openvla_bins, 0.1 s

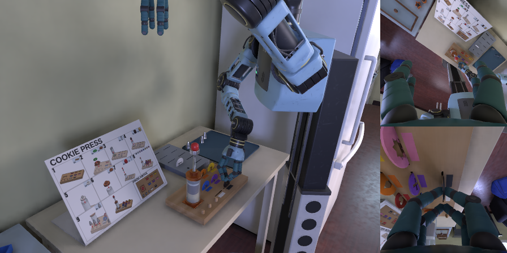R 148 207 1176, -27 96 8, 80 27 -54, 0, tips 19 -6 131, 19 6 131, -19 5 130, -19 -5 130. L -87 -256 746, -2 91 41, 2 -41 91, 112, tips 19 66 131, 19 -66 131, -19 -66 131, -19 66 131. Base. Camera 745, 2 -91 -41

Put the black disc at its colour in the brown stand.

128 129 128 128 128 128 1 128 128 128 128 128 128 128 128 128 128 128 128 128 128 128 128 128 128 255 128 128 128 128 128 128 128 128 128 128 128 128 128 128 128
